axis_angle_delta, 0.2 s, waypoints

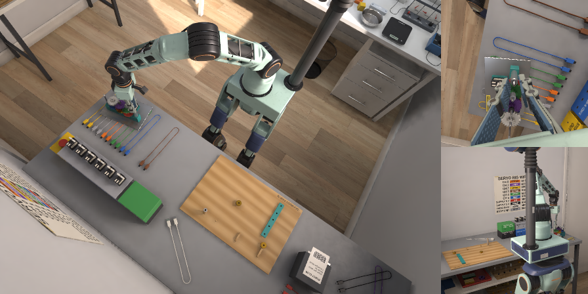R 412 -397 129, 0 0 -100, 85 53 0, 21. Base. Camera 781 187 1173, -39 -14 -91, -56 82 11

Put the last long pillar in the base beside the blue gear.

position: 0.2 0.5 2.1; rotation: 0.62 -0.77 0.13 0.1
base: 0.0 0.0 0.0
